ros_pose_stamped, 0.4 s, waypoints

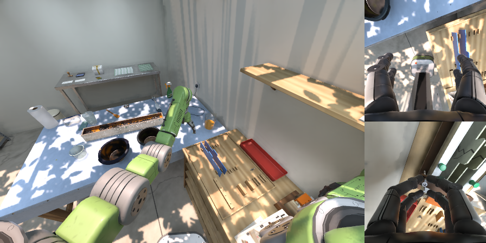R 245 -723 155, -1 0 -100, -75 67 0, 5, tips 19 -11 147, 18 10 147, -18 11 147, -18 -11 147. L 636 -38 286, 0 0 -100, 0 -100 0, 126, tips 18 74 147, 18 -74 147, -18 -74 147, -18 74 147. Base. Camera 117 -9 849, 73 -4 -69, -6 -100 0
right_pose: {position: {x: 0.2453, y: -0.7233, z: 0.1549}, orientation: {x: 0.408, y: -0.913, z: -0.001, w: 0.002}}
right_gripper: {position: 0.0047}
right_thumb: {thumb_x: 0.0189, thumb_y: -0.0105, thumb_z: 0.1467}
right_index: {index_x: 0.0184, index_y: 0.0102, index_z: 0.1466}
right_middle: {middle_x: -0.0184, middle_y: 0.0106, middle_z: 0.1467}
right_ring: {ring_x: -0.0184, ring_y: -0.0112, ring_z: 0.1466}
left_pose: {position: {x: 0.6356, y: -0.0381, z: 0.2863}, orientation: {x: -1.000, y: 0.000, z: 0.001, w: 0.001}}
left_gripper: {position: 0.1261}
left_thumb: {thumb_x: 0.0184, thumb_y: 0.0740, thumb_z: 0.1466}
left_index: {index_x: 0.0184, index_y: -0.0741, index_z: 0.1465}
left_middle: {middle_x: -0.0184, middle_y: -0.0741, middle_z: 0.1465}
left_ring: {ring_x: -0.0184, ring_y: 0.0741, ring_z: 0.1465}
base: {forward: 0.0000, left: 0.0000, turn_left: 0.000}

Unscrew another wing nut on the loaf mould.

right_pose: {position: {x: 0.2446, y: -0.7233, z: 0.1555}, orientation: {x: 0.407, y: -0.913, z: -0.001, w: 0.003}}
right_gripper: {position: 0.0326}
right_thumb: {thumb_x: 0.0189, thumb_y: -0.0243, thumb_z: 0.1468}
right_index: {index_x: 0.0184, index_y: 0.0254, index_z: 0.1463}
right_middle: {middle_x: -0.0184, middle_y: 0.0242, middle_z: 0.1467}
right_ring: {ring_x: -0.0184, ring_y: -0.0246, ring_z: 0.1451}
left_pose: {position: {x: 0.6352, y: -0.0379, z: 0.2865}, orientation: {x: -1.000, y: 0.000, z: 0.000, w: 0.000}}
base: {forward: -0.0001, left: 0.0000, turn_left: 0.000}
